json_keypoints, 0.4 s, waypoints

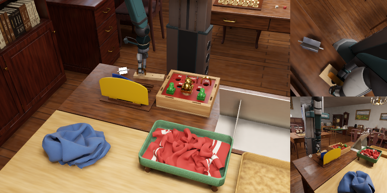R 357 -101 44, 58 16 -80, -77 -21 -60, 5, tips 16 36 124, 21 55 125, 4 55 125. Base. Camera 1563 618 972, -68 -39 -62, -47 88 -5
{"arm": {"points": [287.5, -120.3, 140.1, 366.5, -98.4, 51.6, 347.5, -103.6, 36.8], "thumb": [15.5, 35.8, 124.3], "index": [20.9, 55.4, 125.5], "middle": [4.4, 55.5, 125.4]}, "base": [0.0, 0.0, 0.000]}

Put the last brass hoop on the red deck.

{"arm": {"points": [287.5, -120.3, 140.1, 364.7, -98.9, 50.2, 349.3, -103.1, 38.2], "thumb": [14.7, 38.2, 123.9], "index": [21.4, 55.0, 125.0], "middle": [3.9, 55.6, 124.9]}, "base": [-0.1, 0.0, 0.000]}
